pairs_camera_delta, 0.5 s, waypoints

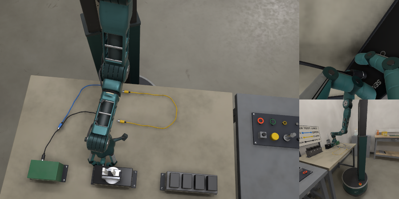R -189 258 1150, -8 71 70, -5 70 -71, 32, tips 0 30 105, 18 10 150, -20 12 150. Base. Camera 2020, 4 -36 -93

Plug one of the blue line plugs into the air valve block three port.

position x=+4 y=-37 z=-28 rotation rx=-7.9 ry=-0.5 rz=-0.2 grip=-1 thumb thumb_x=+0 thumb_y=-1 thumb_z=+2 index index_x=+1 index_y=+0 index_z=+3 middle middle_x=+1 middle_y=-1 middle_z=+2 | base forward=+0 left=+0 turn_left=+0.0
